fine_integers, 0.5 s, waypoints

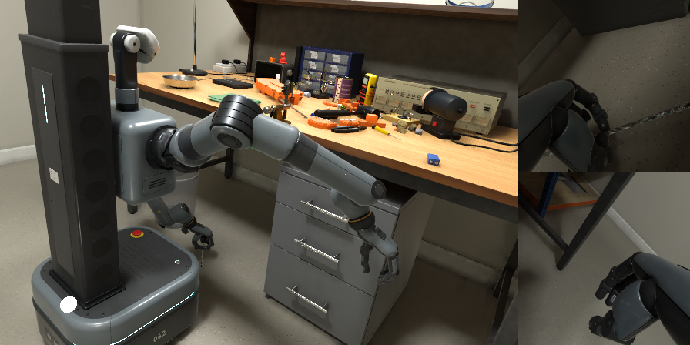R 283 -731 486, -1 1 -100, 21 -98 -1, 24, tips 17 27 123, 25 67 124, 6 67 125, -14 67 121. L 443 57 74, 0 -1 -100, -87 49 0, 0, tips 17 -37 107, 24 -53 109, 6 -45 64, -14 -43 57. Camera -538 -928 1044, 74 55 -38, 62 -78 10
28259,-73060,48590,-31171,-3294,185,2382,1665,2672,12342,2534,6700,12437,560,6708,12461,-1440,6740,12117,44252,5705,7437,15913,-27025,117,0,1674,-3746,10700,2445,-5283,10913,560,-4530,6377,-1358,-4313,5660

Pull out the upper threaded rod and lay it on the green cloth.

28229,-73064,48575,-31174,-3295,186,2352,1672,2652,12345,2557,6727,12435,560,6715,12457,-1470,6770,12119,44106,6795,7907,16900,-26380,-57,11,1826,-4085,10578,2396,-4846,10645,560,-4532,6367,-1345,-4317,5652
